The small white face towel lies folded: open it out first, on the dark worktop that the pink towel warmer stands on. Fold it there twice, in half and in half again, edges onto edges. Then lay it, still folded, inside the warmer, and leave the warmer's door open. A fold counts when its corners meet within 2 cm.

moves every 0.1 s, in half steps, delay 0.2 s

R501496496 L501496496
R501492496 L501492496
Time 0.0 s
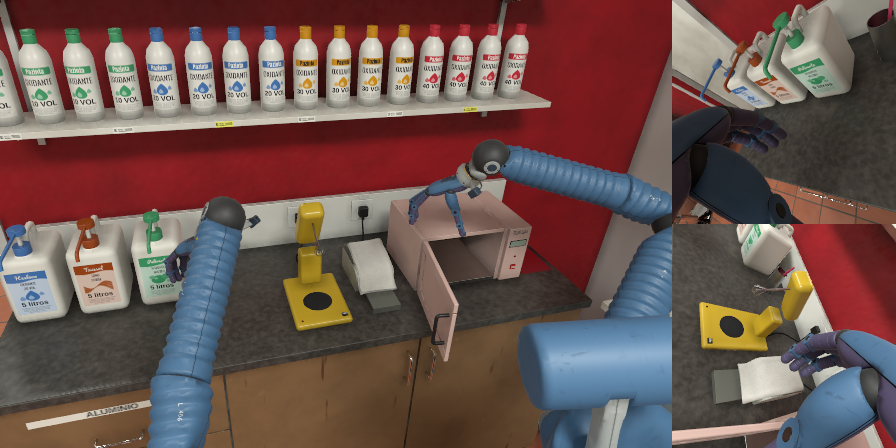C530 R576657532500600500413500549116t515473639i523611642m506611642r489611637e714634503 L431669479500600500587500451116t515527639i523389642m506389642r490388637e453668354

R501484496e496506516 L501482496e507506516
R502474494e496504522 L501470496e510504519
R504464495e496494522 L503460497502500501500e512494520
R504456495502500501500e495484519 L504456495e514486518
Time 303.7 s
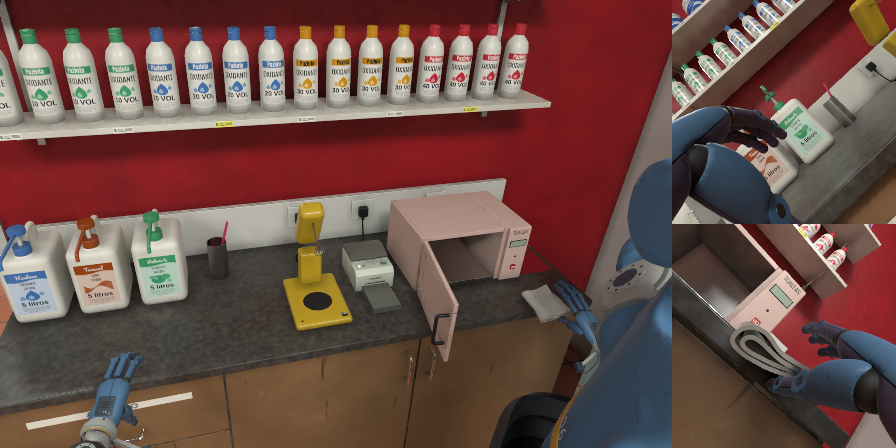C530 R685746542478556580485417554083t523563641i527657615m504665623r483653620e713621520 L394721446495565576504576436116t515527639i523389642m506389642r490388637e485713310

R498484499504500501500e494498504
R499484502506500500500
R499484504
R499486502504500501500
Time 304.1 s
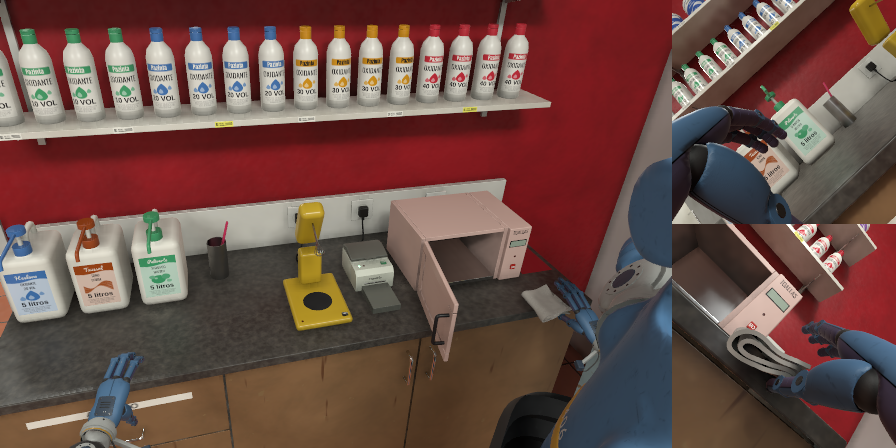C530 R685743543477553581486415551083t523563641i527657615m504665623r483653620e713620520 L394721446495565576504576436116t515527639i523389642m506389642r490388637e485713310

R499486502504500501500
R499488502504500501500
hold
Rt500501500
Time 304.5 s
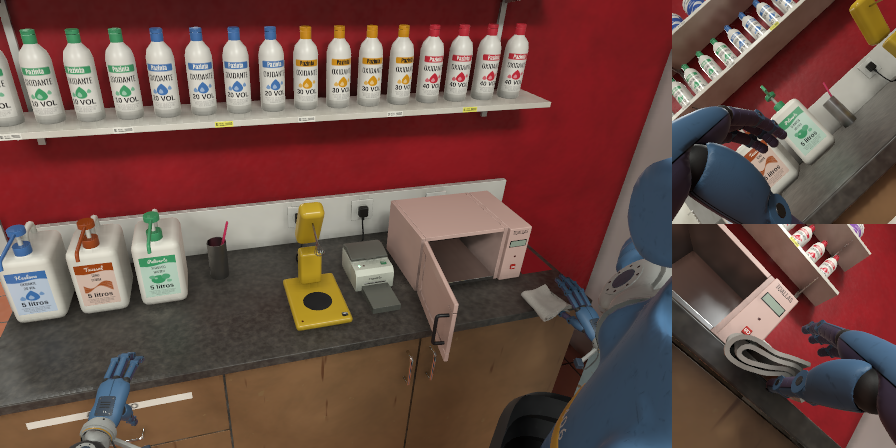C530 R685741544477551583486414549083t523563641i527657615m504665623r483653620e713619519 L394721446495565576504576436116t515527639i523389642m506389642r490388637e485713310

hold
hold
Rt500501499
Rt500501500
hold
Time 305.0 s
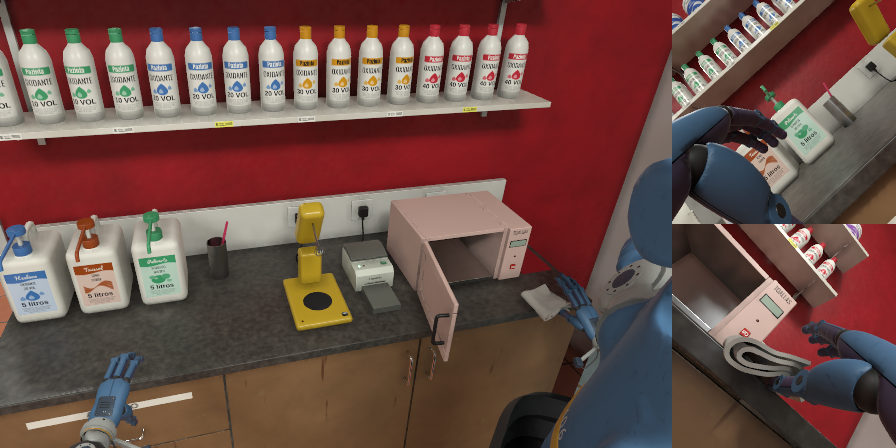C530 R685741544477550583486414548083t523564640i527657615m504665623r483653620e713619519 L394721446495565576504576436116t515527639i523389642m506389642r490388637e485713310

hold
Rt500501500
Rt499491503i500496504m501495504r502496504
Rt498488504m502495504r504495504
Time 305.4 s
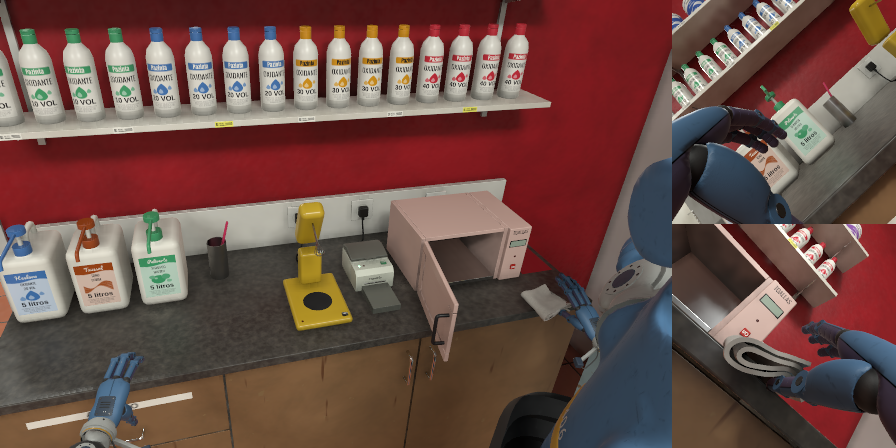C530 R685741544477550583486414548082t523564640i527657615m504665623r483653620e713619519 L394721446495565576504576436116t515527639i523389642m506389642r490388637e485713310

Rt498488503i500496504m502495504
Rt498488503i500495504m501495504r502495504
Rt499495501i500495504m501495504r501495504
Rt500501500i499495504m500495504r500495504
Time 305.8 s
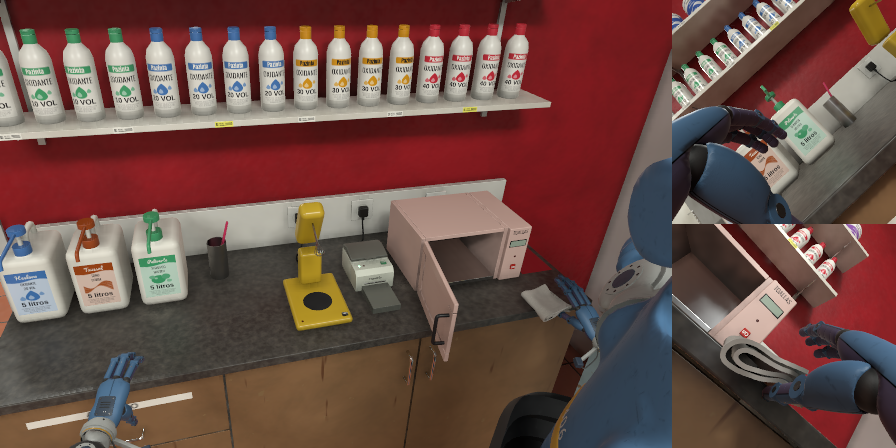C530 R685741544477550583486414548089t521551644i527652620m506659628r487647624e713619519 L394721446495565576504576436116t515527639i523389642m506389642r490388637e485713310

Rt500501500i499495504m500495504r500495503
Rt500501500i499495504m500495504r500495503
Rt500501500i500495504m500494504r501495503
Ri500495504m500494504r501495503
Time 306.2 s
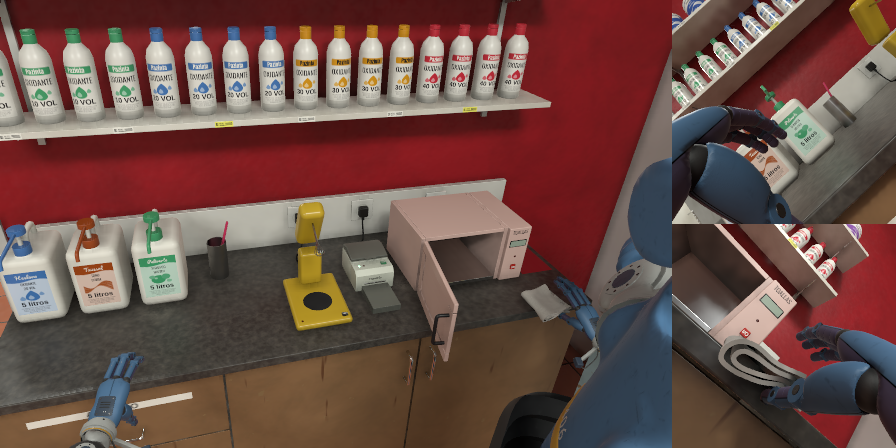C530 R685741544477550583486414549084t521550645i526645625m506653634r487641629e713619519 L394721446495565576504576436116t515527639i523389642m506389642r490388637e485713310

Ri500495504m500494504r501495503
Rt500501499i499495503m500494503r500494503
Rt500501499i499495503m500494503r500495503
Rt500501500i499495503m500494503r500496502
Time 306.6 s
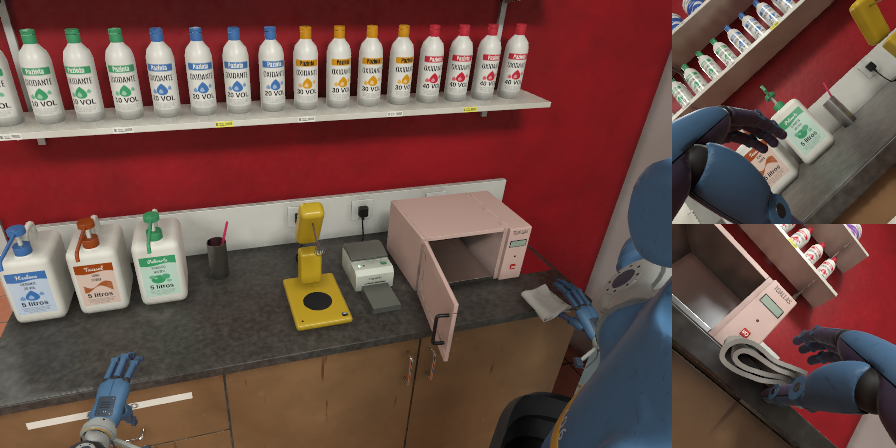C530 R685741544477550583486414549075t521552644i526639630m506645638r488634633e713619519 L394721446495565576504576436116t515527639i523389642m506389642r490388637e485713310

Rt500501500i500495503m500494503r500497501
Ri500495503m500495503r500499500
R499494497501500498500i500495503m500496502r500499500
R499492497502500494500t500501500i499495503m500497501r500498500
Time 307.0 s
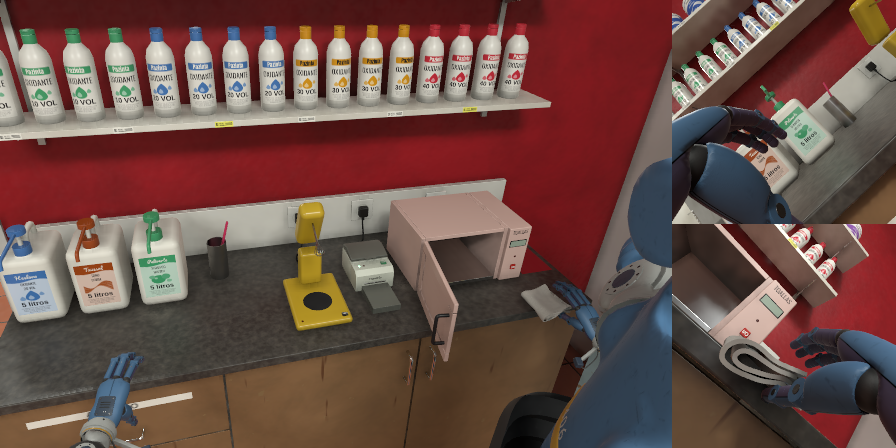C530 R685741544477550583486414549067t521553644i525633633m506638642r488629635e713619519 L394721446495565576504576436116t515527639i523389642m506389642r490388637e485713310

R498490499504500491500t500501500i499495503m500499500
R498488499505500487500i499494503m500499500r500498500
R498488499505500483500i500494502m500499500r500498501
R497488501505500481500t500501499i500494502r500497501
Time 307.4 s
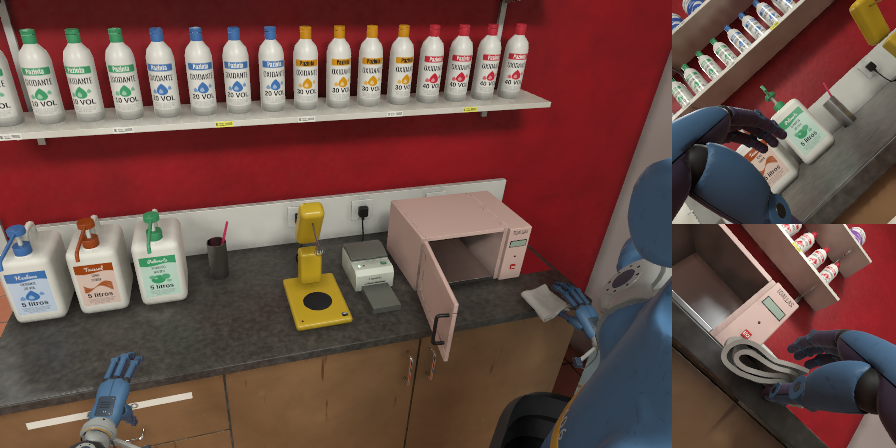C530 R684740544480550584481414547062t521553644i524626637m506635643r488627635e714618519 L394721446495565576504576436116t515527639i523389642m506389642r490388637e485713310

R496486500505500481500i500494502m500498500
R496486500505500483500t500501500i500494502
R497488501505500483500i499494502m500498500r500499500
R497488501504500484500i499494502m500498500r500499500
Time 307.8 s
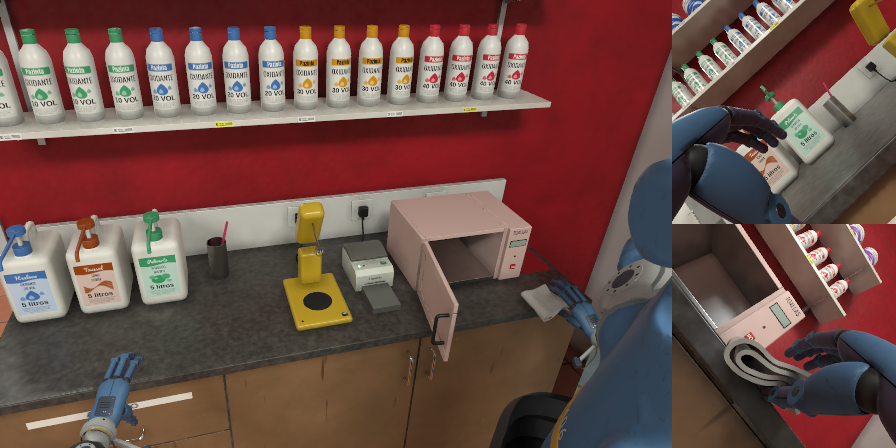C530 R684738545487549586469415544058t521552644i524618640m506633643r488624636e715615518 L394721446495565576504576436116t515527639i523389642m506389642r490388637e485713310

R497490501504500489500t500501500i499495502m500498501r500499500
R499492502503500493500i500496501m500498500r500499500
R500494500t500501499m500498500r500499500
R500494500501498498500r500499500
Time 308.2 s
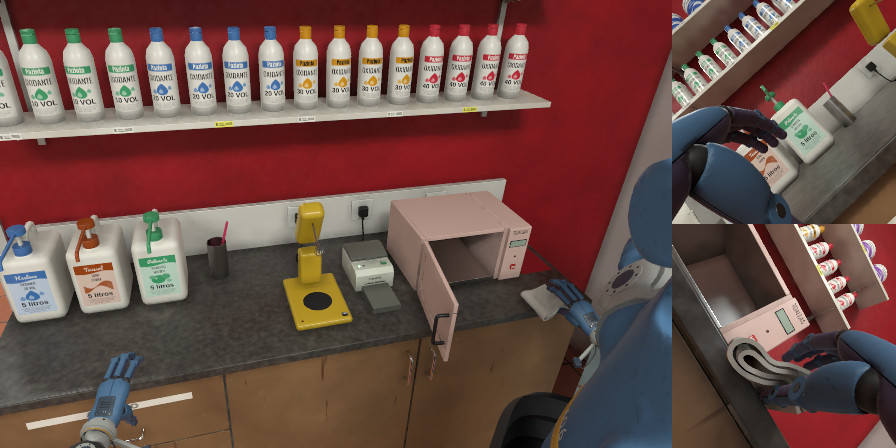C530 R684736545492548587462417541056t521550645i523612642m506630644r488623636e715614518 L394721446495565576504576436116t515527639i523389642m506389642r490388637e485713310

Rt500501499m500498500r500499500
Rt500502500m500497500r500499500
Rt500502500r500499500
Rm500497500
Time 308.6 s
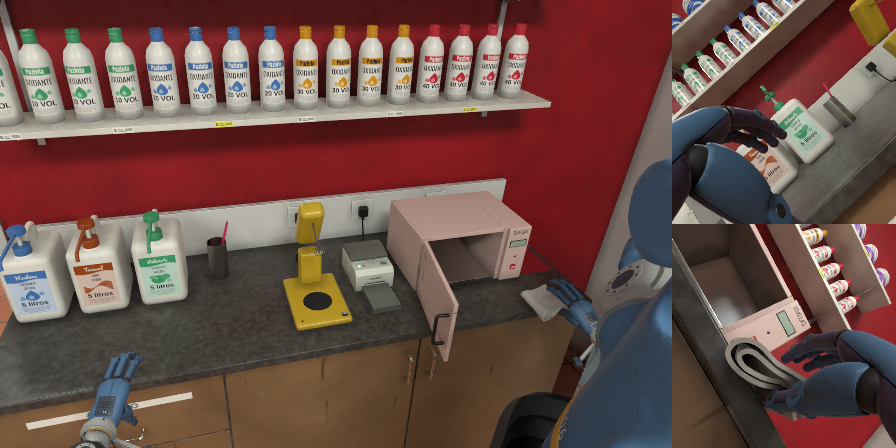C530 R684736545491548587460418541056t521548645i523611642m506627644r489622636e716613517 L394721446495565576504576436116t515527639i523389642m506389642r490388637e485713310

Rm500497500
hold
Ri500496501m500498500
Ri502494501m500494501
Ri502494501m501494501
Ri502494501m502494501
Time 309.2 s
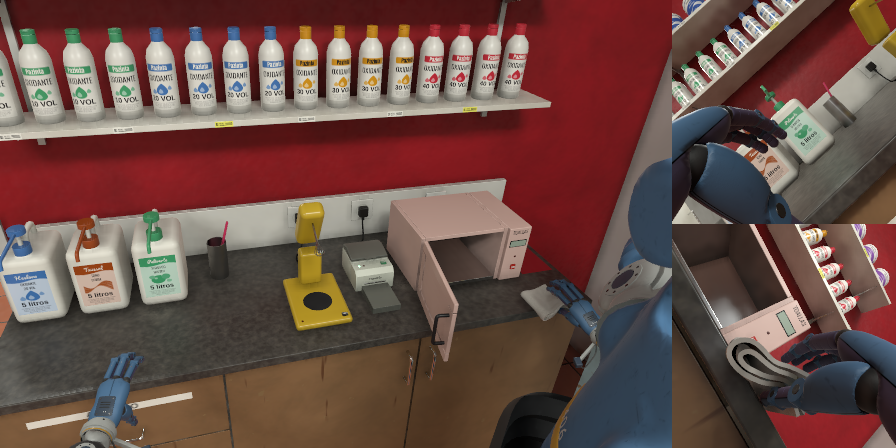C530 R684736545491548587460418541052t521549645i523609643m506623644r489621636e716613517 L394721446495565576504576436116t515527639i523389642m506389642r490388637e485713310

Ri502494501m503494501
Ri502494501m502494501
Ri502494501m501494501
Ri502494501m500494501
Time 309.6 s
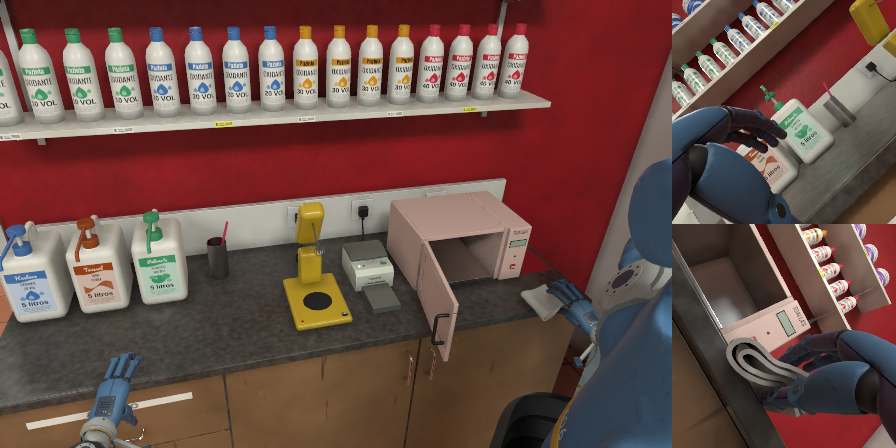C530 R684736545491548587460418541044t521549645i526601644m509614645r489621636e716613517 L394721446495565576504576436116t515527639i523389642m506389642r490388637e485713310

Ri502494501m500494501
Ri502494501m500494501
Ri501494500m500494500
Ri501494500m499494500
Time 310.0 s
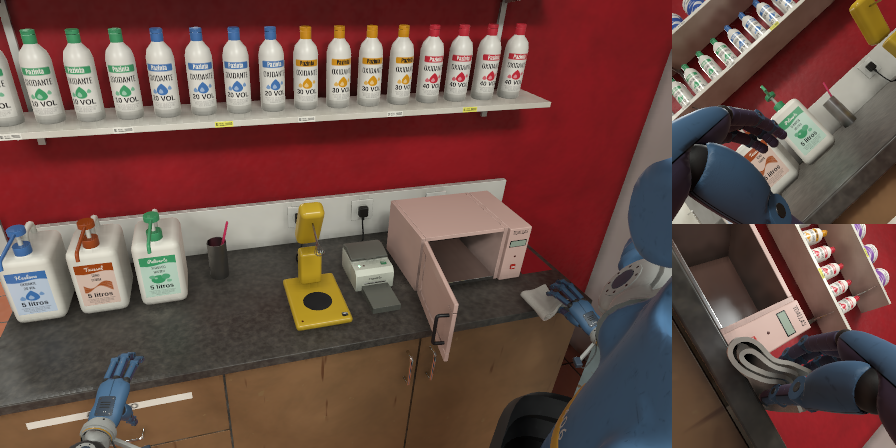C530 R684736545491548587461418541036t521549645i529593645m509607646r489621636e716613517 L394721446495565576504576436116t515527639i523389642m506389642r490388637e485713310

Ri501494500m499494500
Ri501495500m499494500
Ri500496500m500494500
Ri500496500m500494500
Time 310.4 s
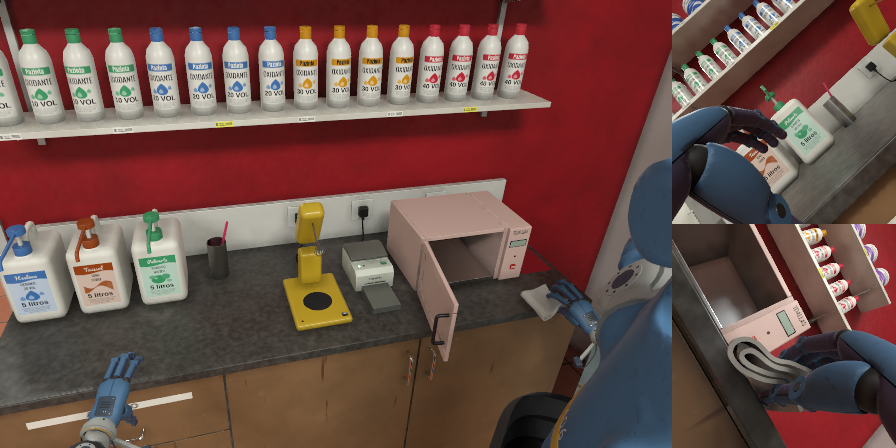C530 R684736545491548587461418541029t521549645i530587645m508600646r489621636e716613517 L394721446495565576504576436116t515527639i523389642m506389642r490388637e485713310

Rm500494500
Ri499497501m500494500
Ri499497501m500495500
Ri499496500m500495500
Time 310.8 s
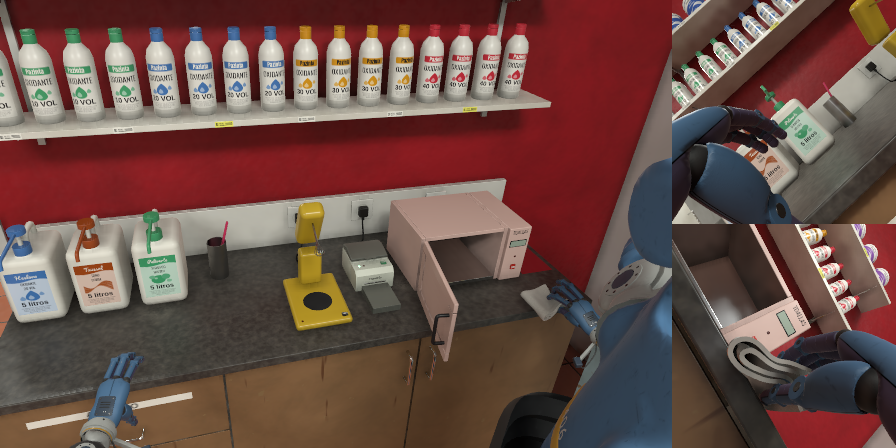C530 R684736545491548587461418541022t521549645i530581645m508592646r489621636e716613517 L394721446495565576504576436116t515527639i523389642m506389642r490388637e485713310

Ri499495500m500496500
Ri499495500m500496500
Ri499496500m500496500
Ri499495500m500496500
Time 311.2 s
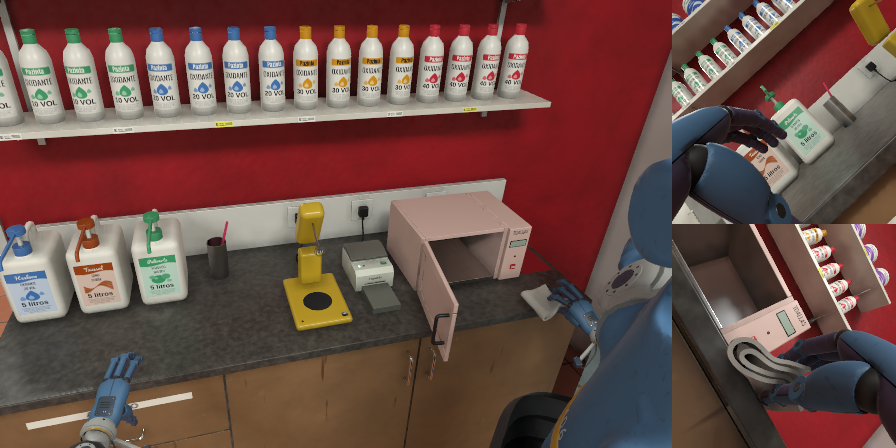C530 R684736545491548587461418541017t521549645i529577646m508586646r489621636e716613517 L394721446495565576504576436116t515527639i523389642m506389642r490388637e485713310

Ri499495500m500496500
Rm500496500
Ri499495499m499496500
Ri499494499m499496500
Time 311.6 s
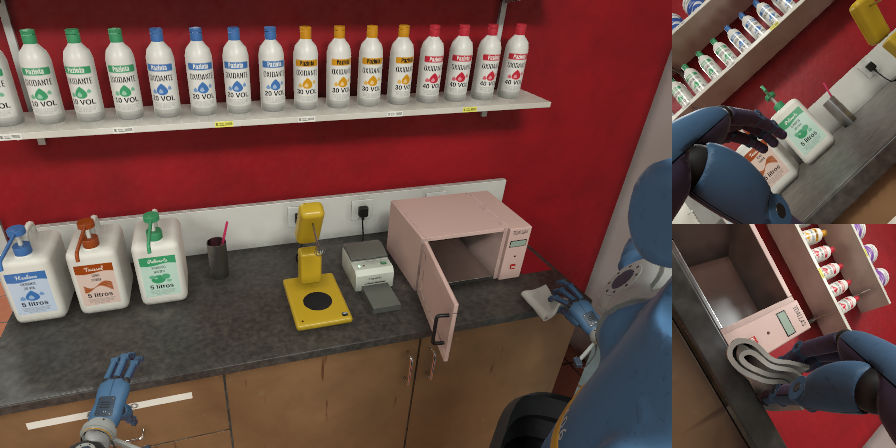C530 R684736545491548587461418541014t521549645i528574646m508581646r489621636e716613517 L394721446495565576504576436116t515527639i523389642m506389642r490388637e485713310

Rm500496500
Rm500496500
Rm500496500
Rm500496500
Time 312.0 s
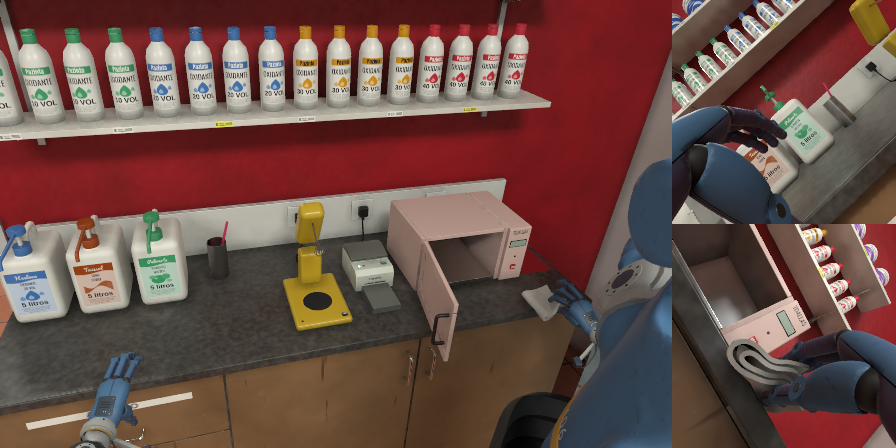C530 R684736545491548587461418541011t521548645i528572646m507576647r489621636e716613517 L394721446495565576504576436116t515527639i523389642m506389642r490388637e485713310

Rm500496500
Ri499495499m500496499
Rm500495499
hold
Rm500496499
Rm500496499
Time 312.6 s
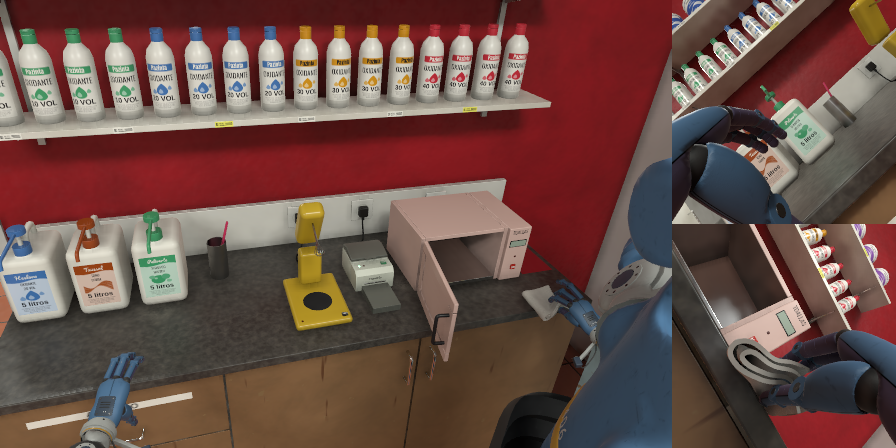C530 R684736545491548587461418541008t521548645i528571646m507570646r489621636e716613517 L394721446495565576504576436116t515527639i523389642m506389642r490388637e485713310

R501496498
R500492500m500496499
R499488502m500496499
R499482504m500496499
R498476506i499496499m500496499
R500472506i499496500m499496500
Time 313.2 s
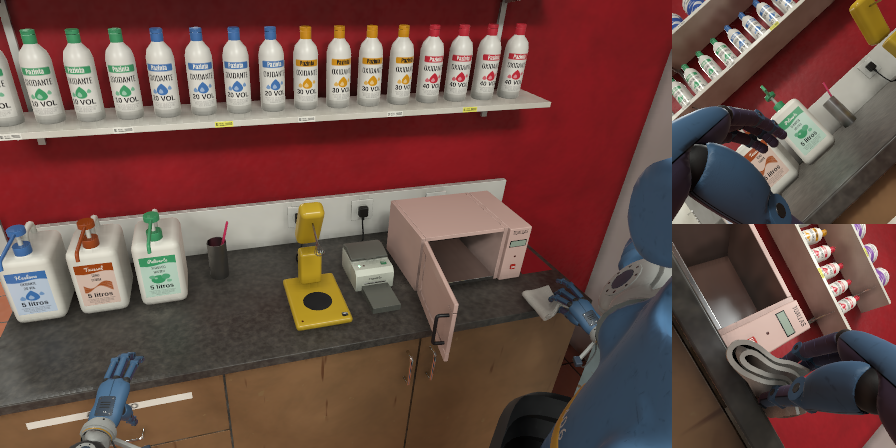C530 R684735545491548587461418541009t521545646i528570646m507568646r489621636e716611517 L394721446495565576504576436116t515527639i523389642m506389642r490388637e485713310

R498470506500500504500
R493466506499500514500m500496499
R493460508496500522500i499495499m500495499
R492456505494500526500i499495499
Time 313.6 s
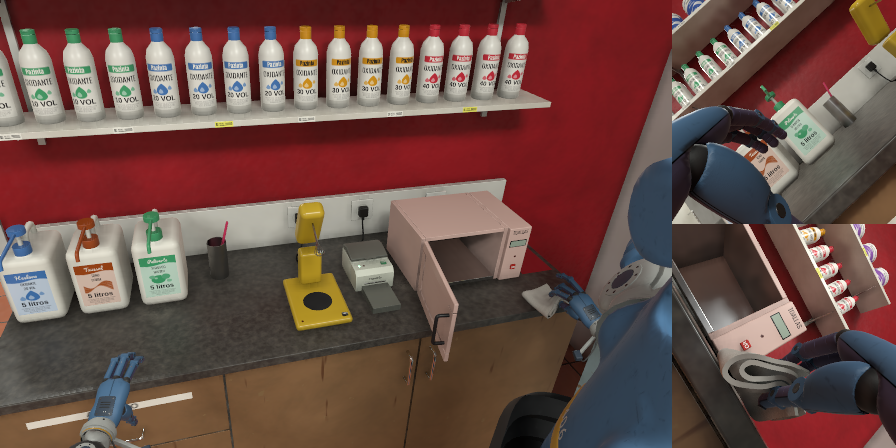C530 R683730547490548587463417541008t521545646i527569646m506566646r489621636e719606514 L394721446495565576504576436116t515527639i523389642m506389642r490388637e485713310

R492456505494500526500
R491458507496500526500i499495499m500495499
R493466506498500523500m500495498
R495474502498500516500
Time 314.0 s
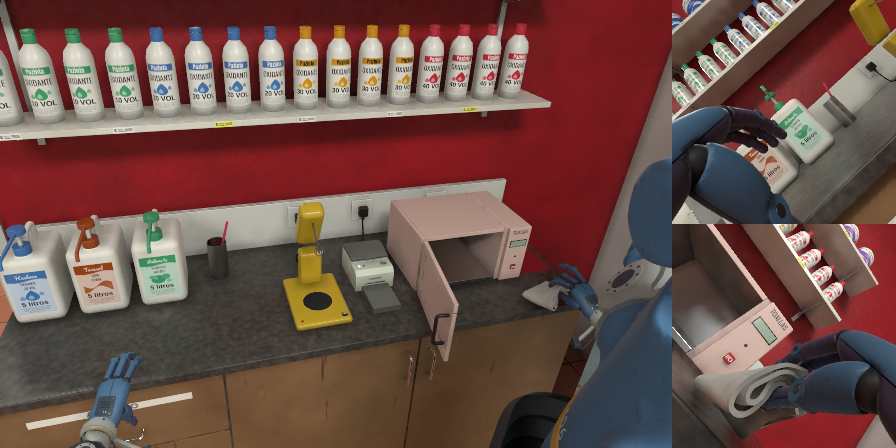C530 R680722549482549585478414545007t520544646i527568646m507565646r489621636e722598510 L394721446495565576504576436116t515527639i523389642m506389642r490388637e485713310

R497482501498500510500i499495499m500495498
hold
hold
hold
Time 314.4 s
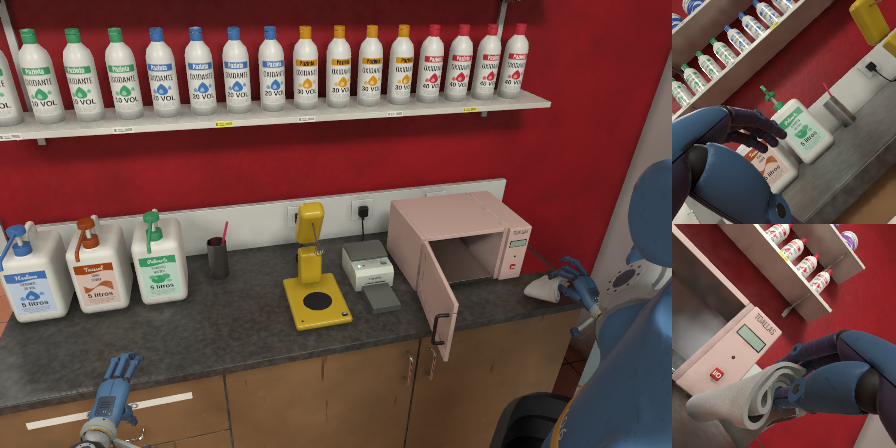C530 R679717550477549584487413547007t520544646i527567646m507564646r489621636e724596508 L394721446495565576504576436116t515527639i523389642m506389642r490388637e485713310

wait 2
R497490497
R493482497e508492490
R486470497
R478460496
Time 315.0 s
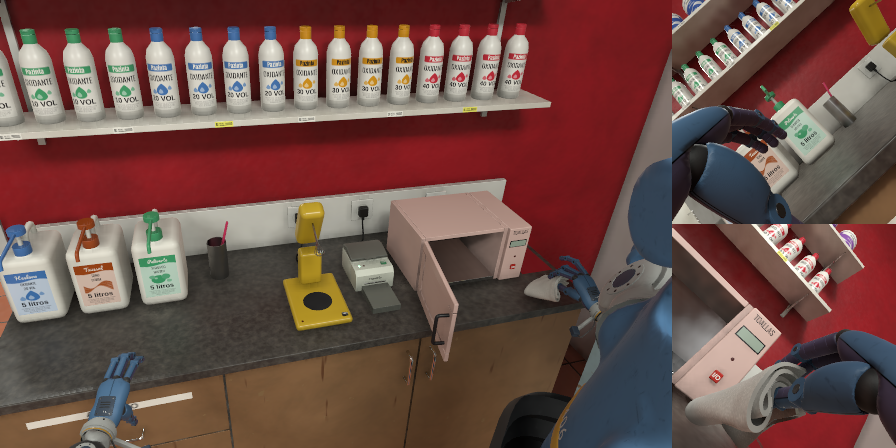C530 R678717550477549584487413547007t520544646i527567646m507564646r489621636e724596508 L394721446495565576504576436116t515527639i523389642m506389642r490388637e485713310

R467456496
R457462494499500502500
R443474493498502506500
R433484491497502507500
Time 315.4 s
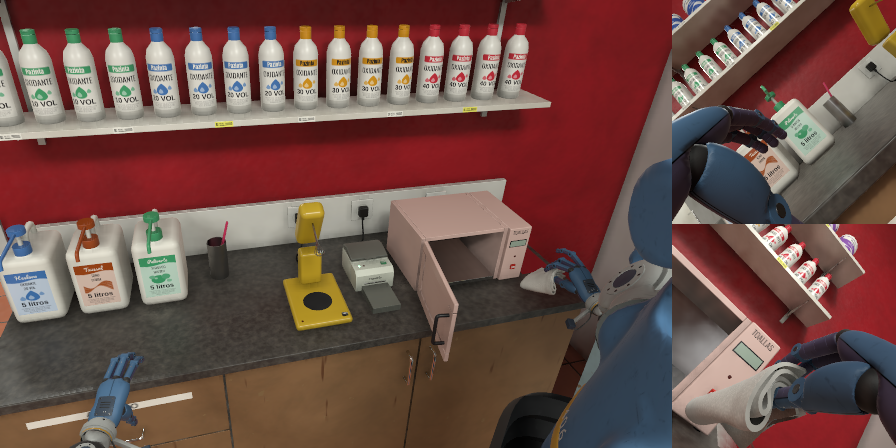C530 R672709549477549584487413547007t520544646i527567646m507564646r489621636e726589503 L394721445495565576504576436116t515527639i523389642m506389642r490388637e485713310

R427492489497502507500i498495499
R427494489497502507500
R426494486497504507500
R427492489499504508500i499495499
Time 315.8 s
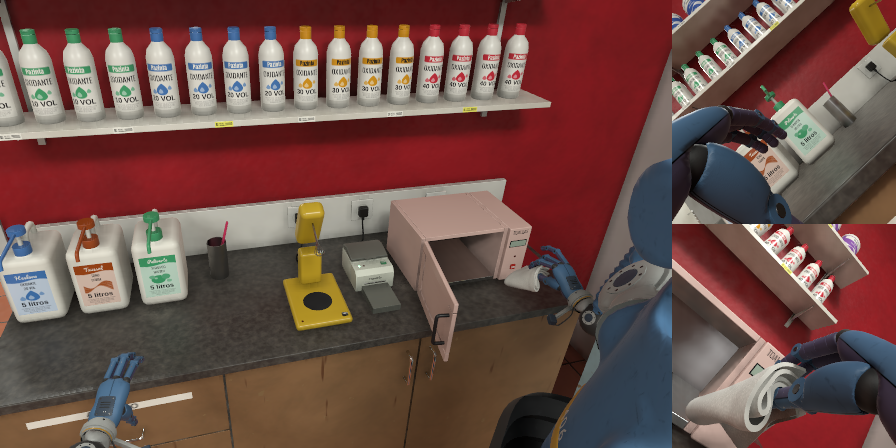C530 R657707548476550583493414550007t520544646i527567646m507564646r489621636e726594505 L394722446495565576504576436116t515527639i523389642m506389642r490388637e485713310

R430494492499504508500
R436496499497502507500
R442496501497502507500
R447496505497502507500i499495499
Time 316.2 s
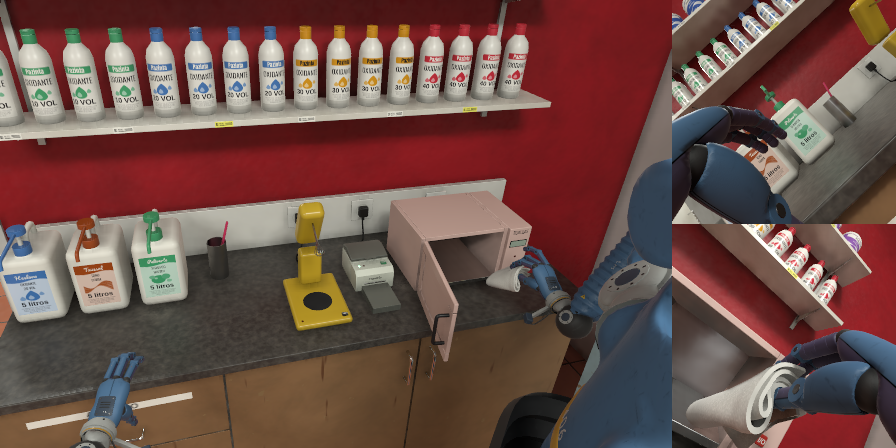C530 R642707547476550583499414552007t520543646i527567646m507564646r489621636e723601510 L394722446495565576504576436116t515527639i523389642m506389642r490388637e485713310

R448498506497502507500
R450496508500502506500
R451496509500502506500
R457496507500502506500
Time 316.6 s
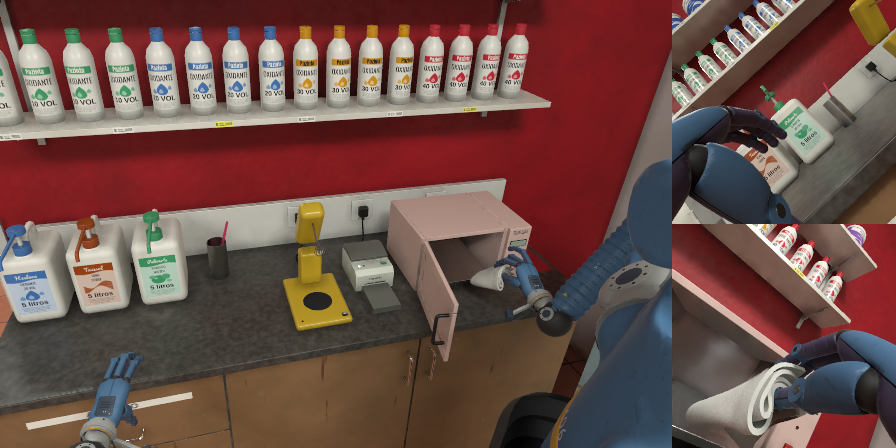C530 R631707548475551582504415553007t520543646i527566646m507564646r489621636e720608514 L394721446495565576504576436116t515527639i523389642m506389642r490388637e485713310

R464496503498502506500
R478496502499502504500
R490496498
R497496497
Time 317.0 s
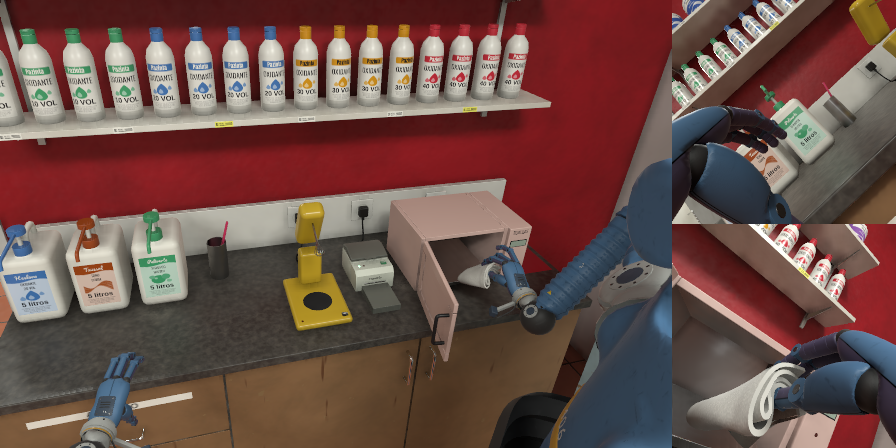C530 R623707550474551582508416554007t520543646i527566646m507564646r489621636e717613516 L394722446495565576504576436116t515527639i523389642m506389642r490388637e485713310

hold
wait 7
R499500504
R494502510
R488506519
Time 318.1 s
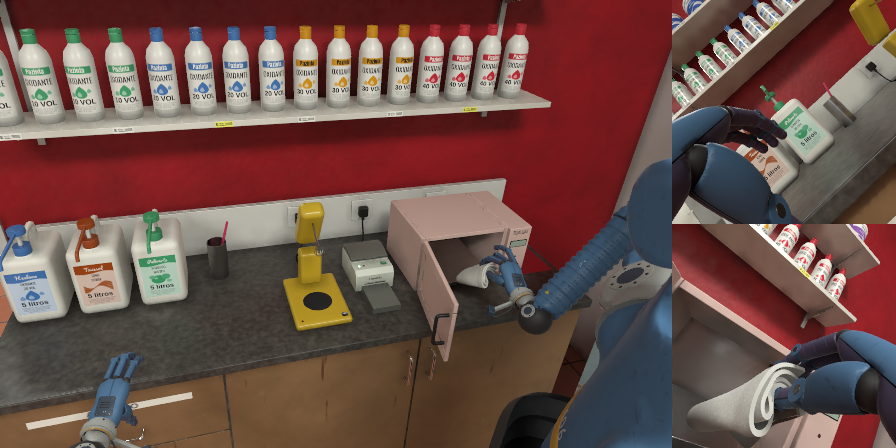C530 R623707550474551582508416554007t520543646i527566646m507564646r489621636e717613517 L394721446495565576504576436116t515527639i523389642m506389642r490388637e485713310

R485508527
R483510532
R482512534
R485512533
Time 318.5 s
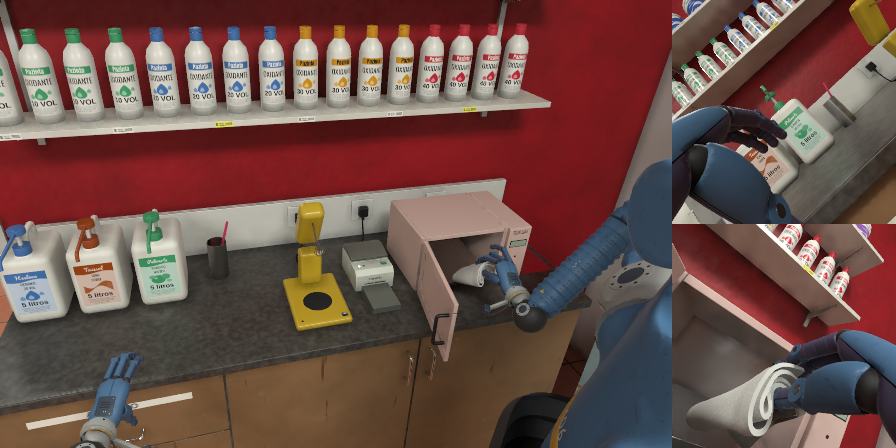C530 R620709555474551582508416554007t520543646i527566646m507564646r489621636e715616518 L394722446495565576504576436116t515527639i523389642m506389642r490388637e485713310

R488508532
R488506530
R488506530
R488506530
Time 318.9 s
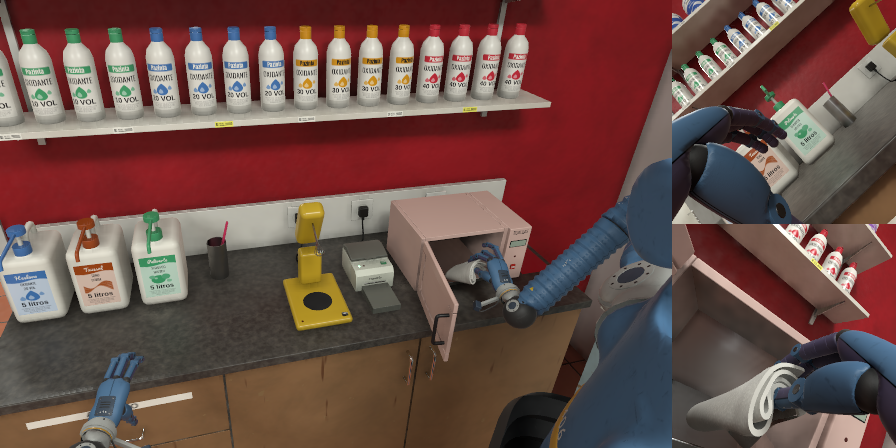C530 R617713563474551582508416554007t520543646i527566646m507564646r489621636e712618520 L394721446495565576504576436116t515527639i523389642m506389642r490388637e485714310

R490506531
R492504527
R493502523
R494500521
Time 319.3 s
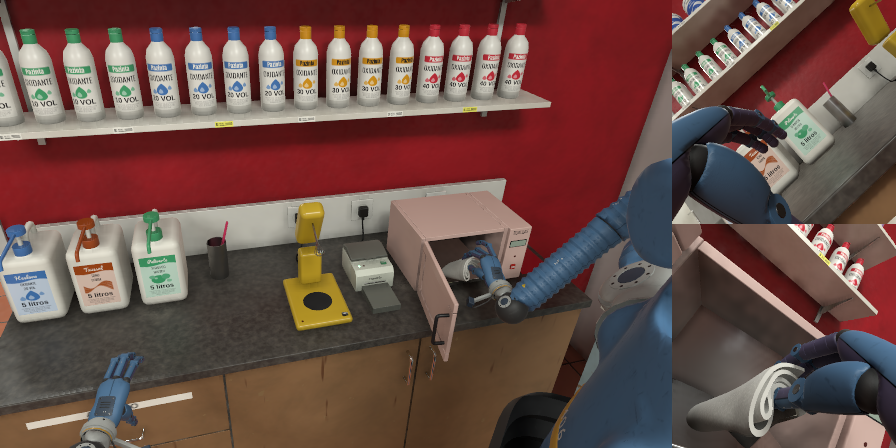C530 R614715569474551582508416554007t520543646i527566646m507564646r489621636e711620521 L394722446495565576504576436116t515527639i523389642m506389642r490388637e485714310

R494500521
R494500521
R495500519
R496500520
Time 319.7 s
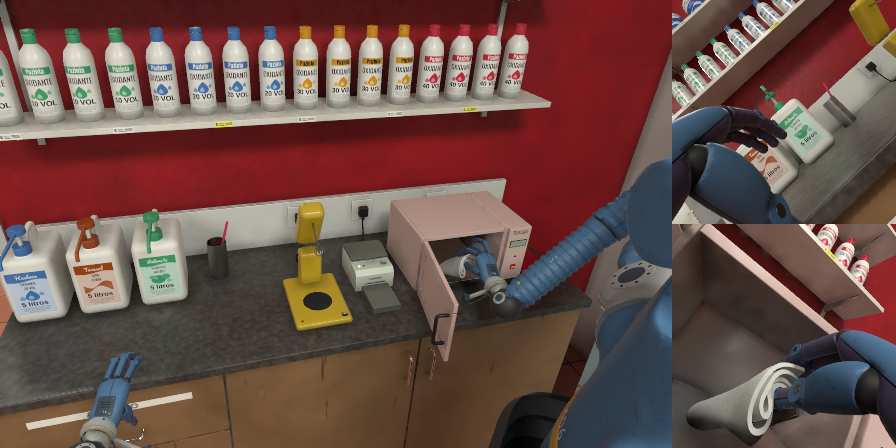C530 R613716574474551582508416554007t520543646i527566646m507564646r489621636e710621522 L394721446495565576504576436116t515527639i523389642m506389642r490388637e485714310

R496500520
R495500519
R494498521
R494498521
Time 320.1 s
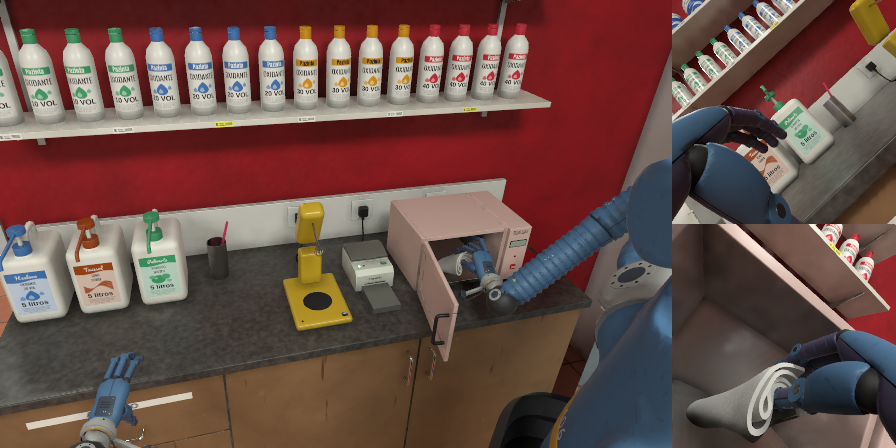C530 R611717579474551582508416554007t520543646i527566646m507564646r489621636e708622523 L394721446495565576504576436116t515527639i523389642m506389642r490388637e485714310

R495498519
R497500514
R497498507
R499496502
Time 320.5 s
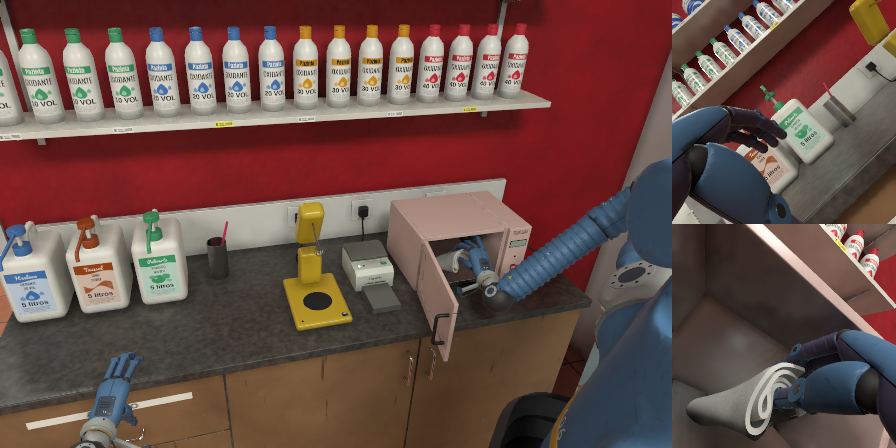C530 R610718584474551582508416554007t520543646i527566646m507564646r489621636e707623523 L394721446495565576504576436116t515527639i523389642m506389642r490388637e485714310

hold
hold
hold
hold
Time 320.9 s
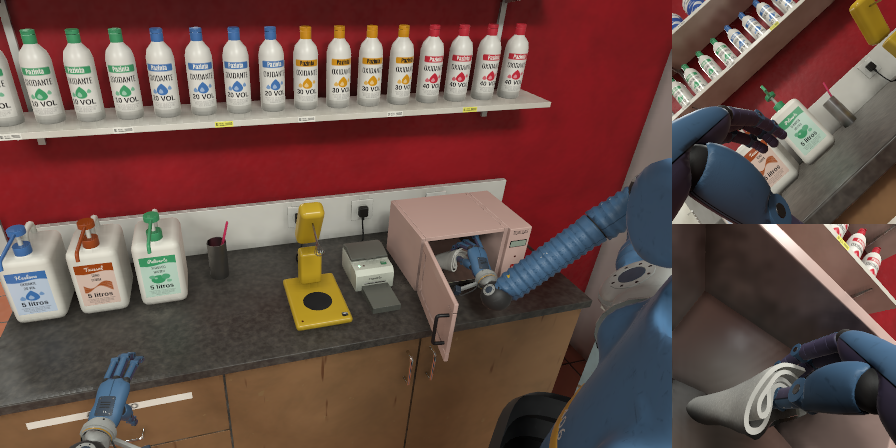C530 R610718585474551582508416554007t520543646i527566646m507564646r489621636e707623523 L394721446495565576504576436116t515527639i523389642m506389642r490388637e485714310

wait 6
R500496500
R499498504
R496500509
R496500516
R495500517
R495500517
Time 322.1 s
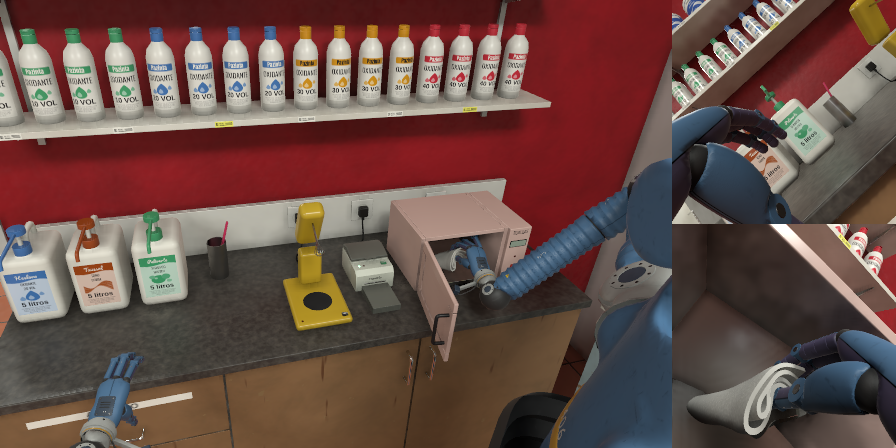C530 R609719588474551582508416554007t520543646i527566646m507564646r489621636e706624524 L394721446495565576504576436116t515527639i523389642m506389642r490388637e485714310

R495502517
R495502517
R496504516
R499506513
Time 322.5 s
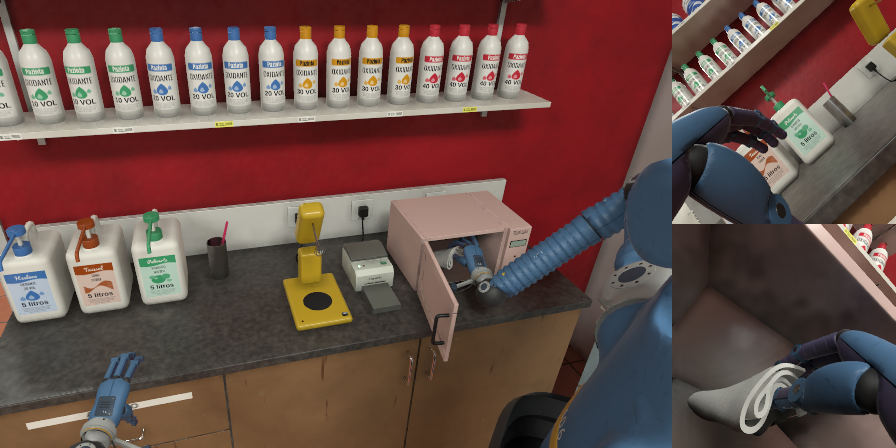C530 R608720592474551582508416554007t520543646i527566646m507564646r489621636e705626525 L394721446495565576504576436116t515527639i523389642m506389642r490388637e485714310

R503508510
R504508506
R505508504
R505506504
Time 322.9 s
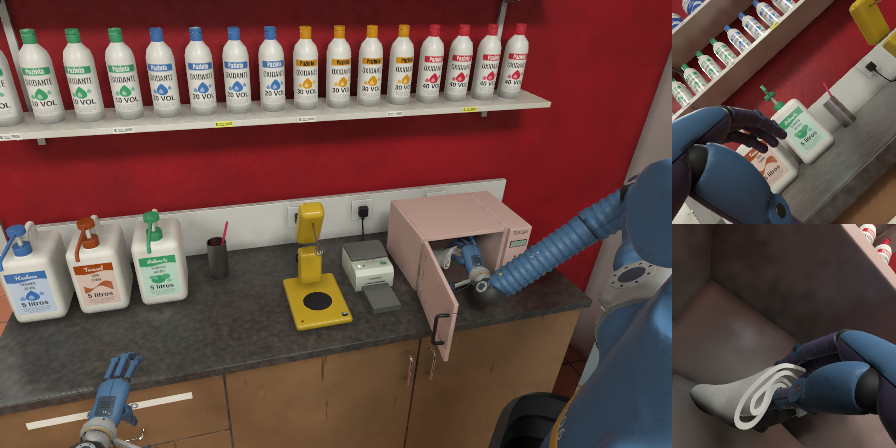C530 R608722594474551582508416554007t520543646i527566646m507564646r489621636e704627525 L394721446495565576504576436116t515527639i523389642m506389642r490388637e485714310

R506504502
R504502501
hold
hold
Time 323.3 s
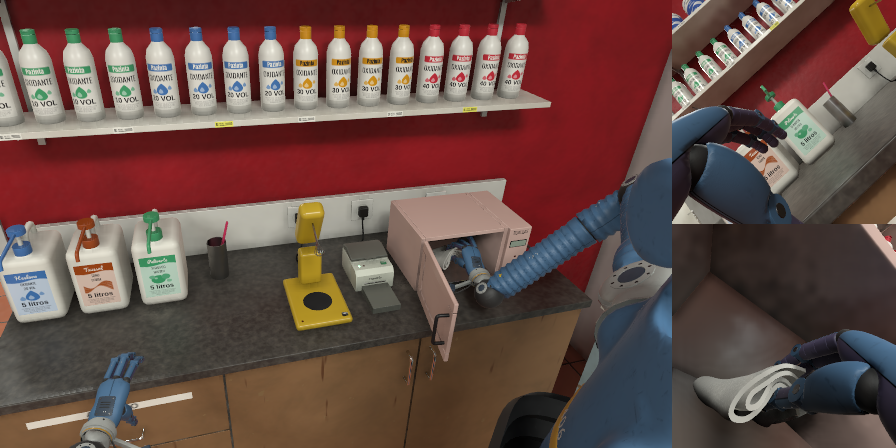C530 R609724596474551582508416554007t520543646i527566646m507564646r489621636e703628526 L394721446495565576504576436116t515527639i523389642m506389642r490388637e485714310

hold
R502496494
hold
R505498493498500499500
R508500490
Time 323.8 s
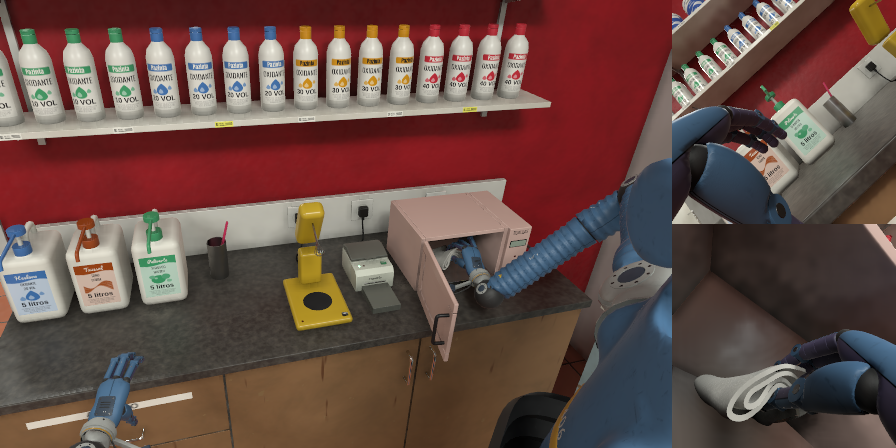C530 R609724596474551582508416554007t520543646i527566646m507564646r489621636e703628526 L394721446495565576504576436116t515527639i523389642m506389642r490388637e485714310

R511500489499500497500
R511500489497500497500
R508498490
R507498492498500499500
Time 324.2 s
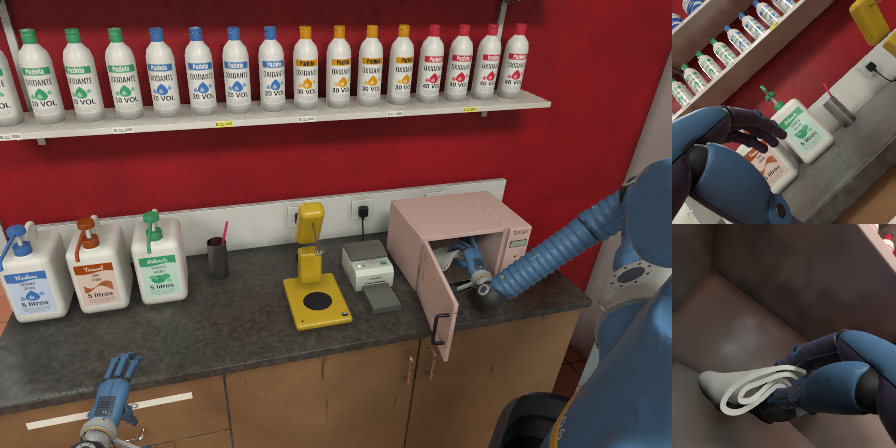C530 R611726594475553581506417556007t520543646i527566646m507564646r489621636e704627525 L394721446495565576504576436116t515527639i523389642m506389642r490388637e485714310

R507500492499498497500
R509500493
R507500492498500499500
R507500492498500499500
